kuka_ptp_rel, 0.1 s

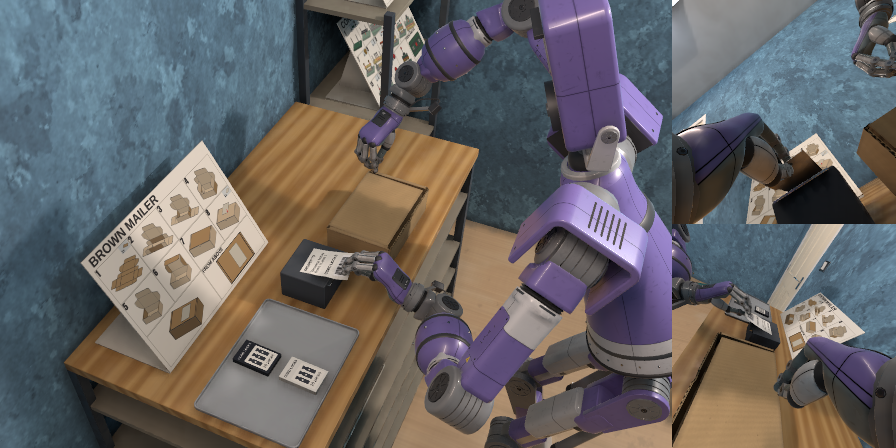R joints -27 147 21 93 15 29 86, 552 -154 979, 5 11 -99, 43 89 12, 0, tips 15 48 122, 22 50 125, 6 48 124, -12 51 121. L joints 50 43 -79 111 -82 -78 111, 494 120 922, 96 1 -28, -28 0 -96, 0, tips 16 -42 123, 21 -53 125, 4 -52 125, -12 -49 121. Torso joints 432. Base. Camera 67 1130 2067, 30 -66 -68, -91 -41 0

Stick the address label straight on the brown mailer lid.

L: PTP_REL {A1 -0.06, A2 0.27, A3 0.11, A4 0.70, A5 0.13, A6 0.00, A7 -0.44}
